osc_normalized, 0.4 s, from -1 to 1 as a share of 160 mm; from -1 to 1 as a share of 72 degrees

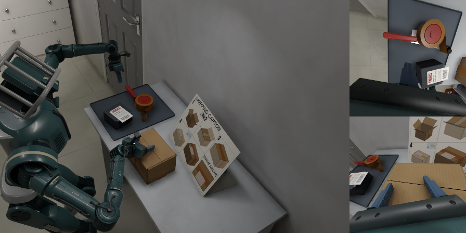R 493 15 139, 63 60 -49, 69 -72 0, 80. L 420 496 163, 13 -16 -98, 22 -96 18, 0. Base. Camera 350 -1011 1327, 19 69 -70, 98 -22 5

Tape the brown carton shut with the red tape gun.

[0.000, 0.000, 0.000, 0.000, 0.000, 0.000, -0.46, -0.076, 0.448, -0.351, 0.026, -0.010, -0.042, 1.00, 0.000, 0.000, 0.000]
